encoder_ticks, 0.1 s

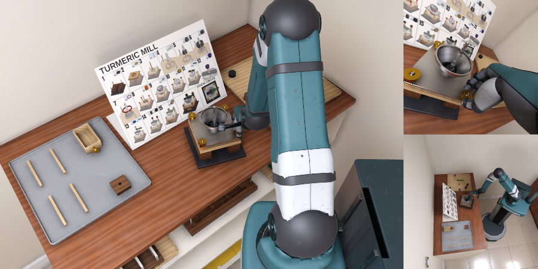R joints 83 42 128 -27 7, 135 -463 102, 8 0 -100, 2 -100 0, 15, tips 14 30 124, 25 60 125, 5 59 125. Torso joints 861. Base. Camera 223 281 1029, 2 -62 -78, -100 -2 -1
2994,2527,3505,1738,2130,15,14,30,124,25,60,125,5,59,125,861,0,0,2048

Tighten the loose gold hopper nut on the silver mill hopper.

2997,2528,3509,1731,2175,0,16,52,116,22,47,120,5,49,120,861,0,0,2048
